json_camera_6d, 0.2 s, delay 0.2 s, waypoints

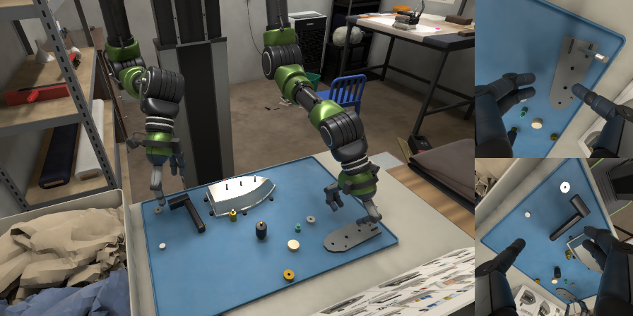R -164 65 705, 5 81 59, 18 -59 79, 91, tips 0 -54 145, 12 54 147, -12 53 147. L 284 148 739, 4 80 60, 56 48 -68, 51, tips 0 35 132, 12 -33 133, -12 -34 133. Base. Camera 1419, -4 -81 -59
{"right": {"position": [-0.164, 0.065, 0.705], "rotation": [-0.982, -0.072, 0.174, 0.183, -0.586, 0.789], "gripper": 0.091, "thumb": [0.000, -0.054, 0.145], "index": [0.012, 0.054, 0.147], "middle": [-0.012, 0.053, 0.147]}, "left": {"position": [0.284, 0.148, 0.739], "rotation": [0.826, -0.364, 0.430, 0.562, 0.478, -0.676], "gripper": 0.051, "thumb": [0.000, 0.035, 0.132], "index": [0.012, -0.033, 0.133], "middle": [-0.012, -0.034, 0.133]}, "base": [0.000, 0.000, 0.000]}

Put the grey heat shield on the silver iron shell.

{"right": {"position": [-0.164, 0.065, 0.705], "rotation": [-0.982, -0.073, 0.172, 0.182, -0.584, 0.791], "gripper": 0.091, "thumb": [0.000, -0.055, 0.145], "index": [0.012, 0.054, 0.147], "middle": [-0.012, 0.053, 0.146]}, "left": {"position": [0.296, 0.182, 0.728], "rotation": [0.895, -0.296, 0.334, 0.444, 0.516, -0.732], "gripper": 0.052, "thumb": [0.000, 0.035, 0.132], "index": [0.012, -0.034, 0.133], "middle": [-0.012, -0.034, 0.133]}, "base": [0.000, 0.000, 0.000]}
